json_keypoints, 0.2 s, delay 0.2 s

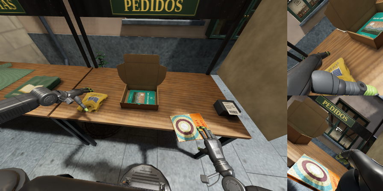R 317 -288 888, 69 11 -71, 70 12 70, 96, tips 15 -14 122, 21 108 123, 4 109 123, -12 109 120, -28 103 103. L 440 446 977, 14 -3 -99, -97 17 -14, 96, tips 80 10 105, 25 -136 106, 4 -143 111, -22 -144 99, -36 -119 90. Base. Camera 70 10 1465, 69 8 -72, 11 -99 0
{"right": {"points": [233.2, -302.1, 973.6, 275.9, -295.4, 847.5, 357.2, -281.4, 929.1], "thumb": [14.9, -14.5, 121.7], "index": [20.8, 108.4, 122.6], "middle": [3.8, 109.1, 123.5], "ring": [-12.3, 109.4, 120.5], "little": [-27.5, 103.1, 102.9]}, "left": {"points": [423.5, 449.8, 1096.1, 383.7, 456.4, 969.0, 496.8, 436.4, 985.6], "thumb": [80.2, 10.2, 104.5], "index": [25.1, -135.8, 105.7], "middle": [3.8, -142.7, 111.3], "ring": [-22.0, -144.0, 98.7], "little": [-35.6, -119.1, 90.4]}, "base": [0.0, 0.0, 0.000]}

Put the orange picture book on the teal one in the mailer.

{"right": {"points": [182.5, -314.6, 917.6, 260.5, -299.6, 810.6, 313.4, -289.7, 913.4], "thumb": [15.6, -14.8, 121.7], "index": [21.2, 108.5, 122.5], "ring": [-12.3, 108.4, 120.2], "little": [-27.4, 104.7, 101.6]}, "left": {"points": [423.6, 449.8, 1095.6, 383.8, 456.3, 968.6, 496.5, 436.5, 984.9], "thumb": [80.1, 10.3, 104.6], "index": [25.0, -137.4, 103.5], "middle": [3.9, -142.9, 111.1], "ring": [-21.6, -145.0, 97.1], "little": [-35.7, -119.4, 90.1]}}
